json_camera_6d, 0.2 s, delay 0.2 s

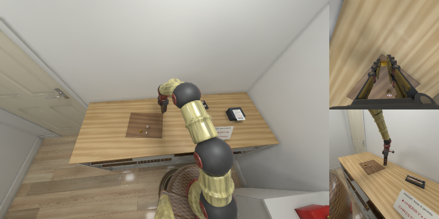R -14 6 1069, -2 55 83, 64 64 -41, 19. Base. Camera 1833, 0 -55 -84
{"arm": {"position": [-0.014, 0.006, 1.069], "rotation": [0.765, -0.530, 0.366, 0.643, 0.643, -0.415], "gripper": 0.019}, "base": [0.000, 0.000, 0.000]}

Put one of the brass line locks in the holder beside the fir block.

{"arm": {"position": [0.103, -0.024, 1.090], "rotation": [0.833, -0.459, 0.308, 0.553, 0.696, -0.458], "gripper": 0.013}, "base": [0.000, 0.000, 0.000]}
